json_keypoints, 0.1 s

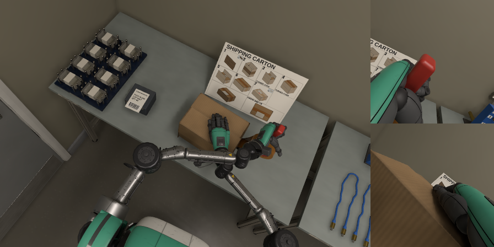R 639 45 977, 57 28 -77, 68 37 64, 3, tips 37 97 92, 17 113 121, 2 116 124, -10 112 120, -33 105 101. L 663 -222 1175, 45 -84 -30, -89 -39 -22, 47, tips -22 24 107, 19 -41 66, 5 -36 67, -8 -30 66, -25 -69 109. Base. Camera 96 20 2122, 41 12 -91, 44 -90 8
{"right": {"points": [570.1, 11.5, 1069.9, 630.9, 40.9, 970.0, 646.4, 49.5, 984.6], "thumb": [36.7, 96.7, 91.8], "index": [17.5, 112.8, 120.8], "middle": [1.8, 116.5, 123.8], "ring": [-10.0, 111.5, 120.2], "little": [-32.6, 105.5, 101.3]}, "left": {"points": [609.7, -121.1, 1210.9, 633.0, -235.5, 1167.4, 693.2, -209.0, 1182.3], "thumb": [-21.8, 24.1, 106.5], "index": [19.4, -40.6, 65.5], "middle": [4.8, -36.2, 67.4], "ring": [-7.8, -30.2, 65.9], "little": [-25.2, -68.8, 109.1]}, "base": [0.0, 0.0, 0.000]}

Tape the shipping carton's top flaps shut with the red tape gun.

{"right": {"points": [575.7, 12.1, 1055.5, 632.5, 39.8, 953.0, 646.8, 47.3, 964.9], "thumb": [36.7, 96.2, 92.3], "index": [15.8, 103.0, 124.6], "middle": [0.7, 105.3, 126.9], "ring": [-8.5, 101.8, 123.0]}, "left": {"points": [614.2, -115.0, 1211.6, 636.6, -227.6, 1162.7, 698.0, -201.5, 1178.8], "thumb": [-21.6, 24.3, 106.5], "index": [18.7, -42.1, 61.7], "middle": [4.4, -36.9, 65.5], "ring": [-8.3, -31.9, 60.8], "little": [-24.8, -68.3, 108.9]}, "base": [-0.1, 0.0, 0.000]}
